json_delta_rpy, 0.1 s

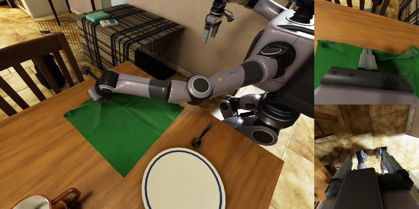R 403 18 889, 0 0 -100, 0 -100 0, 94. L 533 706 785, 63 3 -78, 5 -100 -1, 2. Camera 39 888 1278, 42 -51 -75, -73 -68 6

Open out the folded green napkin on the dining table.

{"left": {"position": {"x": 3.1, "y": 0.3, "z": 9.0}, "rotation": {"roll": -0.2, "pitch": -0.8, "yaw": 0.7}, "grip": 0.00}}
